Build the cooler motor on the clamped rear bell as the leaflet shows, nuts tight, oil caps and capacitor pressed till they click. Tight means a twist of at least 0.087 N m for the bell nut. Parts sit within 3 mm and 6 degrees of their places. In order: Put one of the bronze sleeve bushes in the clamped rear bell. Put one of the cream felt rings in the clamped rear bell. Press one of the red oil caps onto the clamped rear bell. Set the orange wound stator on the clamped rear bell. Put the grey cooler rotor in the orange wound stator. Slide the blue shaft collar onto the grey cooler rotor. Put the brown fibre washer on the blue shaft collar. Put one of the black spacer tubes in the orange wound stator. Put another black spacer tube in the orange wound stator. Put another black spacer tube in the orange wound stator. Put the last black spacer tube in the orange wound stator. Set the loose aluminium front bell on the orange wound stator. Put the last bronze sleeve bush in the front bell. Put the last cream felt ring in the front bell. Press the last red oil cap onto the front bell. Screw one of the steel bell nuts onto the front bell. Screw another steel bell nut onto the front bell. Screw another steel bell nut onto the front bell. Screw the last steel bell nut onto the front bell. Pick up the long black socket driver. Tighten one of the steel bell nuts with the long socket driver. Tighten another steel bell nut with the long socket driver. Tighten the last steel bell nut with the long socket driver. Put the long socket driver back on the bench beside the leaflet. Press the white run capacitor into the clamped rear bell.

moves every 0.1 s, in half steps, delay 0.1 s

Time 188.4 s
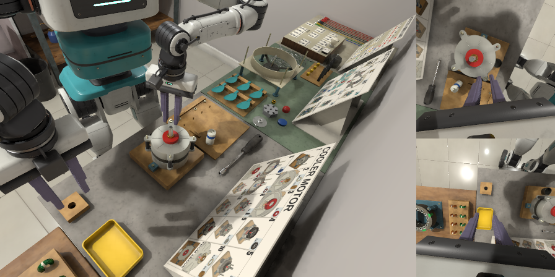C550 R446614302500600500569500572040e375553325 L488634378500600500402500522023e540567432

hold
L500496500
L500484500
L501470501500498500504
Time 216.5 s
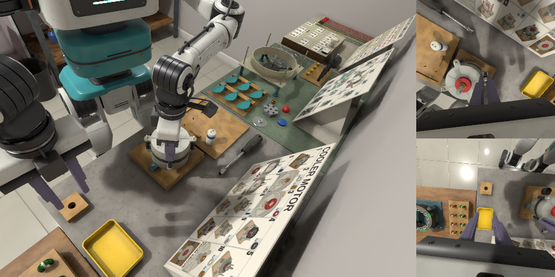C550 R446614302500600500569500572040e375553325 L491634344499600500486500401009e521567413

L501500501499614499500e501496501
L501500501500614500500
L501500501500614500500
L501500501500614500500e501498501
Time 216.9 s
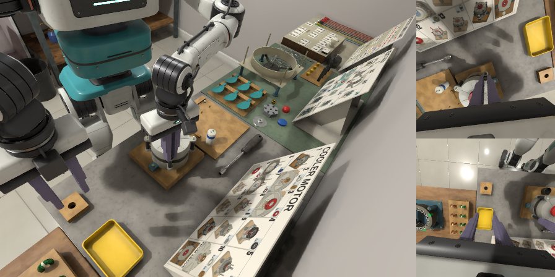C550 R446614302500600500569500572040e375552325 L491634344500600500415500447009e521567413

L501500501500608500515
L500500500500568500507
hold
hold
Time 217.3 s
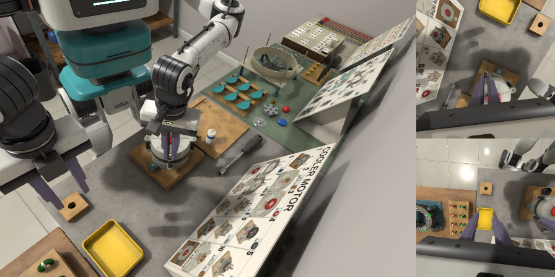C550 R446614302500600500569500572040e375552325 L491634344500600500401500514009e521567413

L500500500500500500500
hold
L500500500500492500500
L500500500500450500500
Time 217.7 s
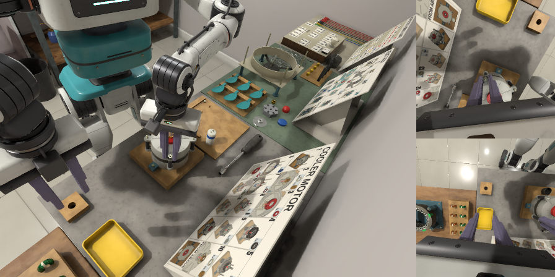C550 R446614302500600500569500572040e375552325 L491634344500600500402500518016e521567413

L500500500500408500500e500498500
L500500500500390500500
L500500500500386500500
L500500500500384500500e499498496
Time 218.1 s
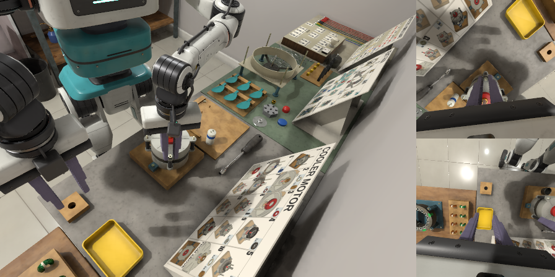C550 R446614302500600500569500572040e375552325 L491633344500600500404500472016e521567413

L500500500501384499500
L500498500500386500500
L500498500500386500500
L501502501500384500500e500500500
